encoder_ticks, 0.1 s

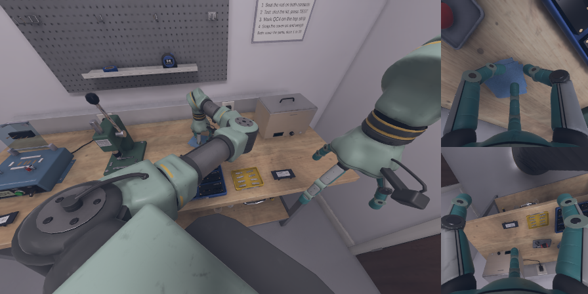R joints 106 24 -79 117 -111 122 143, 378 -63 297, 0 0 -100, 0 100 0, 142, tips 0 -82 147, 71 41 147, -71 41 147. L joints 77 -10 87 84 -43 -108 -13, 507 446 57, -1 1 -100, -90 -43 0, 34, tips 0 25 147, 22 -13 147, -22 -12 147. Torso joints 458. Camera 94 46 595, 57 39 -72, 56 -83 0
3252,2321,1151,3376,781,3441,3680,142,0,-82,147,71,41,147,-71,41,147,2929,1938,3037,3001,1557,817,1895,34,0,25,147,22,-13,147,-22,-12,147,458

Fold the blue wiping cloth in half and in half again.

3252,2321,1151,3376,781,3441,3680,142,0,-82,147,71,41,147,-71,41,147,2910,1950,3023,2978,1582,808,1800,34,0,26,147,22,-13,147,-22,-12,147,458
